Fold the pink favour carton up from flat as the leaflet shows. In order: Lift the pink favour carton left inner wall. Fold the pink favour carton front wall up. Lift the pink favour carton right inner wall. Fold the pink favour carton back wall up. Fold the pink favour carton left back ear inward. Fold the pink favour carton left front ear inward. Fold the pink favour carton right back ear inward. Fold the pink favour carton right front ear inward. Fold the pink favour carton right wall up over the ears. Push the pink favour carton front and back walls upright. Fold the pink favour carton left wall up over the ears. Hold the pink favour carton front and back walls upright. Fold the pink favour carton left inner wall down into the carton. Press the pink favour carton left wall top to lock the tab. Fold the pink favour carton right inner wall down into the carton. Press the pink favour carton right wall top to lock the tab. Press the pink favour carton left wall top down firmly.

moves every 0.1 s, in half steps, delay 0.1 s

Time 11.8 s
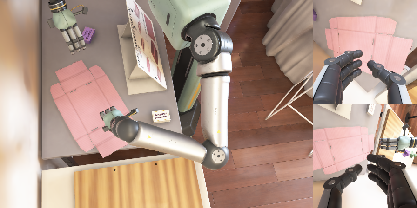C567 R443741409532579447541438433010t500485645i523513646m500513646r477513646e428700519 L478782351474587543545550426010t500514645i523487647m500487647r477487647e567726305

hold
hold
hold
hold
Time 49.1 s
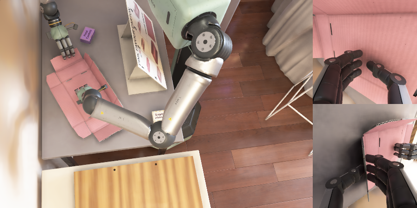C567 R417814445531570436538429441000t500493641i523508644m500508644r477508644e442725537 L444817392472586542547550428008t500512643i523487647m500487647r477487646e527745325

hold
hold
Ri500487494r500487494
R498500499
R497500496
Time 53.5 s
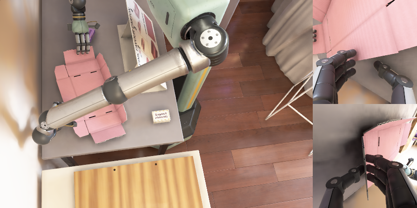C567 R435808449506567426540430440000t500493642i523508645m500508645r477508645e458715558 L423814370509572569490569428037t500528645i523474647m500473646r477474646e487727358

R502498501 L536496505m500501501e508464450
L539494512e513468446
R503500499501500498500 L540494514
L537496515t500498500i500501500m500502500r500501501
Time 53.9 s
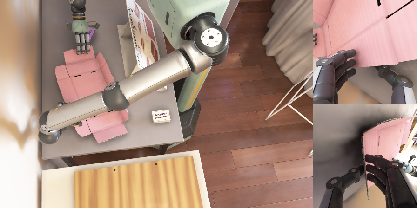C567 R435808449506567426540430440000t500493642i523507644m500508645r477508645e458715558 L429814371509572569490569428037t500528645i523474647m500473647r477475646e491720345

R500500500t500522487i500489495r500485492 L525498509
R500500500501502498500 Lt500497500i500503500m500502500
R501502498 L505500498t500495500i500506500m500505500r500502501
R501502498 L505502496t500495498i500503499m500503499r500502499
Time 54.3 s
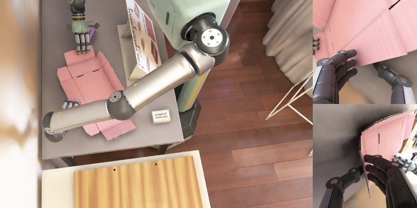C567 R435809449507567426538430440000t500493642i523506644m500508645r477510646e457716557 L433814372509572569490569428033t500526645i523476647m500475647r477477647e493719341

R503502499502500501500i500491497r500483491 L504502493500502500500t500485495i500508498m500508498r500508498
R503500499 L504502493t500480493i500510497m500511497r500511497
R501498498500502500500 L504500493t500475489i500513496m500514496r500514496
R500500500501502498500t500517491i500492497m500490495r500487494 L504500493t500478489i500513496m500514496r500513496
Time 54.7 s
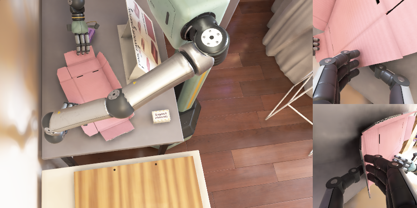C567 R435809449508568427538430439000t500493642i523506644m500508645r477509645e457716557 L433815371510572569490569429011t500511641i523486644m500482646r477488644e492720343

R500504500502500496500t500506497i500497499m500496498r500496498 Lt500483491i500509497m500515495
R498508499504500493500t500500499i500500499m500501500r500501500 Lt500483490i500510496m500518493r500505498
R491512495513498489500t500500499i500501500 Lt500480489i500514495m500522492r500506498
R483516489520494483500t500500499m500501500r500501500
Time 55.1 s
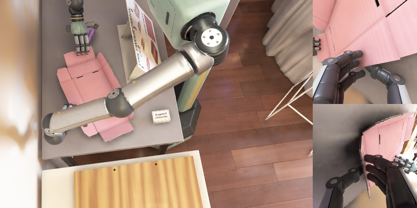C567 R434811449512569429535430438000t500491642i523507644m500509645r477510646e455718554 L433815370510572569490570429009t500508641i523487644m500481646r477496641e492720344

R482516484523492483500t500500499i500501500m500501500r500501500 Lm500522492
R482516484524492485500i500502500r500501500 Lt500481489i500513495m500523491r500503500
R489512490522496493500t500496500i500506501m500505500r500505500 L504500502t500480488
R496506498520498501500t500489502i500510502m500509501r500510500 Li500514495
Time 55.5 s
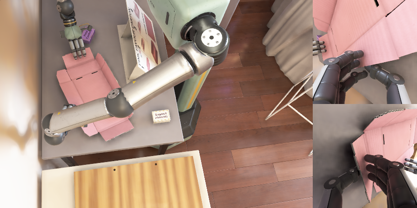C567 R429816446523578443531438428005t500488642i523509644m500511645r477513646e447723545 L433815370510571569490570429007t500507641i523489645m500483646r477501640e492720344

R497502514517500507500t500487502i500510502m500509501r500511500
R491500529514500507500t500489502i500508501m500507501r500506500
R484498544t500495502r500501501
R479492548t500500501i500501501m500500501
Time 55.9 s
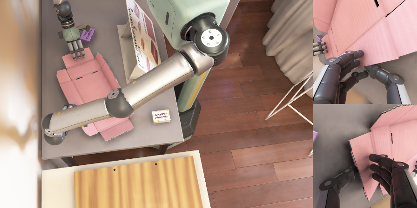C567 R428816451521584450533446422024t500477644i523519646m500519646r477522646e447721545 L433815370510571569490570429007t500507641i523489645m500483646r477502640e492720344

R485474542t500499500m500500501r500501500
R491454527502500501500t500506498i500496499m500496499r500497499
R497442510t500516494i500490497m500491497r500491497
R504446497504500500500t500526488i500485494m500485494r500486495
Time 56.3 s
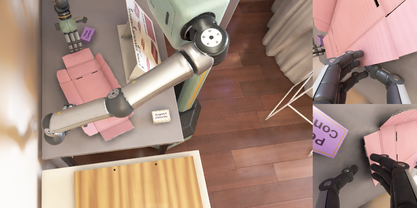C567 R424808459520585451533447422017t500482643i523516646m500516646r477519646e449716550 L433815370510571569490570429007t500507641i523489645m500483646r477502640e492720344

R503464495t500498502i500500501m500500501r500500501 Lt500481489m500523491
Rt500492504r500504502
Rt500489506r500504503
Rr500500501
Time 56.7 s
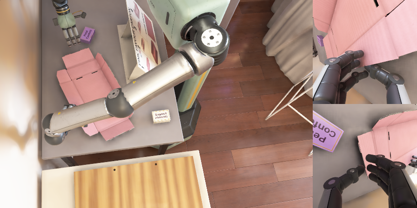C567 R424804458520586452533448421013t500484644i523515646m500515646r477517646e449714550 L433815370510571569490570429007t500507641i523489645m500483647r477502640e492720344

hold
Lt500482490i500513495
R505498498
R504498497 L504498497
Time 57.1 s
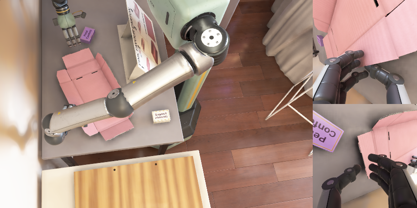C567 R425804458520586452533448421015t500483645i523516647m500516647r477516646e449714550 L433815370510571569490570429006t500507642i523489645m500484647r477502640e492720344

Lt500482491i500512495m500521491r500499501
Lt500483491
Li500511496m500521492
Lt500484492m500520492r500499501
R508492489500496500500t500502500i500497500m500497500r500497500 Lt500486493i500510496
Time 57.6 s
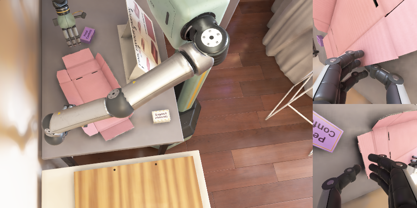C567 R425804458520586452533448421015t500483645i523516647m500516647r477516646e449715550 L433815370510571569490570429006t500508642i523490646m500484647r477501641e492720343

R514482469502488501500t500504498i500497499m500497499r500498499 Lt500487493i500509496m500519492r500498501
R523478447503484504500t500501500i500499500m500499500r500499500e469508461 Lt500487494i500508497m500517493r500498501
R536480431501486503500t500502500i500499500m500499500r500499500 Lt500488494m500516494r500498501
R547486423502490501500t500508498i500496499m500495499r500496499 Lt500489494i500507497r500498501
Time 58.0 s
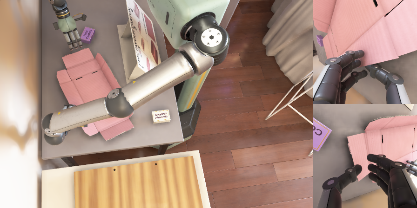C567 R430800446524586455541449424011t500485644i523513646m500514646r477514646e444716544 L433815370510572569490570429006t500509643i523490646m500485647r477499642e492720343

R555494421t500501501i500499500m500499500r500499500 Lt500489495r500498501
R556502423t500504498i500497499m500497499r500497499 Lt500490495i500506498m500514495r500498501
R558506424t500497502i500501501m500502501r500501501 Li500505498
R558506424t500497501 Lm500513495
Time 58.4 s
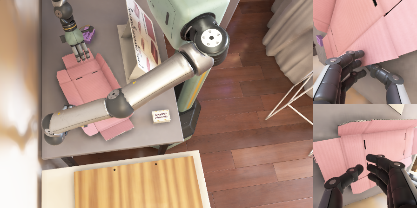C567 R442801428525587456542450425006t500488644i523512646m500512646r477512646e438723532 L433815370510572569490570429006t500509643i523490645m500485647r477497643e492720343

R559508422i500502501 Lt500490495r500499500
R560512425 Lm500512495
R560516425e485530429 Li500504498
R555522430 Li500504499
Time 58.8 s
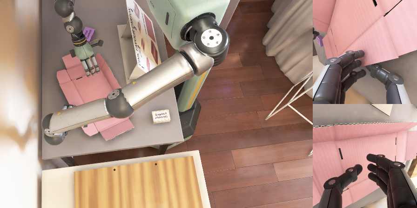C567 R453803414525586456542450425010t500486645i523513647m500513647r477513647e435730518 L433815370510572569490570429006t500509644i523490645m500485647r477497643e492720343

R548528439
R538532454 Lt500489494i500505498m500513495r500501500
R521534473
R511536488 L510500503500498500500
